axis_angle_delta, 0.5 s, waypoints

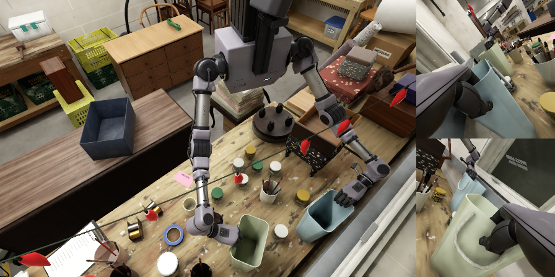R 604 -275 1127, 15 31 -94, 41 85 35, 0, tips 16 40 123, 21 53 125, 5 50 125, -11 47 122, -28 47 109. L 592 259 1124, 11 -36 -93, -25 89 -37, 0, tips 15 -35 124, 21 -49 124, 5 -49 124, -11 -49 122, -29 -53 110. Base. Camera 846 -425 2220, -60 14 -79, 29 96 -5

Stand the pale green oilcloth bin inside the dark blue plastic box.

right position: 0.0 0.0 1.7; rotation: 0.75 -0.66 0.00 0.4; thumb: 0.5 3.5 -1.9; index: -0.2 -2.3 -1.1; middle: 0.0 -1.0 -0.6; ring: 0.1 -0.5 -0.2; little: 0.0 -0.1 0.0
left position: 0.1 -0.1 1.5; rotation: -0.77 -0.24 -0.59 0.1; thumb: 0.5 -3.6 -1.8; index: -0.2 1.9 -1.0; middle: 0.0 1.1 -0.5; ring: 0.1 0.8 -0.4; little: 0.0 0.2 -0.1
base: 0.0 0.0 0.0
